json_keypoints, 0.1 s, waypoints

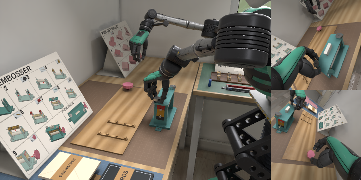R 552 -340 915, 0 1 -100, 50 87 1, 28, tips 15 25 124, 23 69 126, 6 68 126, -10 40 66, -21 39 60. L 456 -4 864, 0 0 -100, -69 73 0, 29, tips 15 -25 124, 24 -68 125, 6 -69 126, -10 -41 66, -21 -39 59. Base. Camera 459 859 1295, 9 -90 -42, -99 -10 1
{"right": {"points": [551.6, -341.4, 1034.6, 539.7, -361.4, 914.4, 563.8, -319.5, 914.8], "thumb": [15.2, 25.0, 124.3], "index": [23.2, 68.5, 125.6], "middle": [6.1, 68.1, 125.6], "ring": [-9.9, 40.0, 66.2], "little": [-20.9, 38.8, 59.8]}, "left": {"points": [456.4, -4.8, 984.1, 439.8, 13.4, 864.2, 473.1, -22.0, 864.0], "thumb": [14.8, -24.6, 124.2], "index": [24.0, -67.8, 125.2], "middle": [6.3, -68.7, 125.6], "ring": [-9.8, -40.6, 65.5], "little": [-20.9, -39.0, 59.2]}, "base": [0.0, 0.0, 0.000]}

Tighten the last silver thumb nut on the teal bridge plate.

{"right": {"points": [552.2, -341.1, 1033.4, 539.8, -361.6, 913.2, 564.4, -318.8, 913.6], "thumb": [14.4, 24.4, 124.3], "index": [23.2, 68.6, 125.5], "middle": [6.0, 68.2, 125.6], "ring": [-9.9, 40.0, 65.6], "little": [-20.7, 38.7, 59.8]}, "left": {"points": [458.7, -5.7, 982.4, 435.1, 5.5, 862.6, 481.4, -13.9, 862.1], "thumb": [14.9, -24.5, 124.2], "index": [24.0, -69.8, 125.1], "middle": [6.6, -69.1, 125.1], "little": [-20.7, -39.0, 59.3]}, "base": [-0.6, 0.1, 0.000]}
